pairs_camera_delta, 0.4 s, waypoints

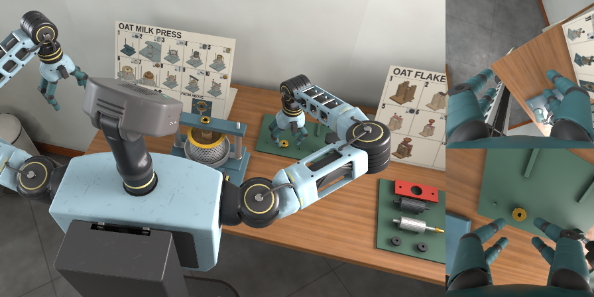R 206 -33 1289, 1 60 80, 99 -11 6, 43, tips 18 -29 131, 19 30 131, -19 29 131, -19 -29 131. L -441 -157 1146, 2 60 80, 71 -57 42, 84, tips 18 50 131, 19 -50 131, -19 -50 131, -19 50 131. Base. Camera 1083, -2 -60 -80

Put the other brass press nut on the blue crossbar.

R: position x=+1 y=+29 z=+36 grip=+1 thumb thumb_x=+0 thumb_y=+0 thumb_z=+0 index index_x=+0 index_y=+0 index_z=+0 middle middle_x=+0 middle_y=+1 middle_z=+0 ring ring_x=+0 ring_y=+0 ring_z=+0 | L: position x=+0 y=+0 z=+0 grip=-1 thumb thumb_x=+0 thumb_y=+0 thumb_z=+0 index index_x=+0 index_y=+0 index_z=+1 middle middle_x=+0 middle_y=+0 middle_z=+0 ring ring_x=+0 ring_y=+0 ring_z=+0 | base forward=+0 left=+0 turn_left=+0.0
